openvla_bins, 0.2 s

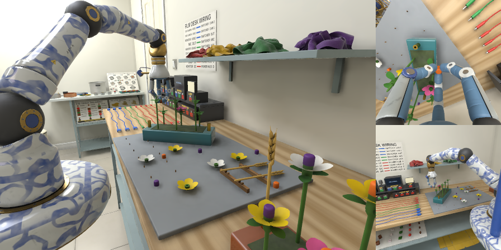R -120 -112 954, 2 97 26, 71 -20 67, 9, tips 0 -12 146, 11 6 146, -12 7 146. Base. Camera 323, -3 -96 -28

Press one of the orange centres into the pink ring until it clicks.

160 117 111 128 150 134 0 128 128 128 128 128 128 128 128 128 128 128 128
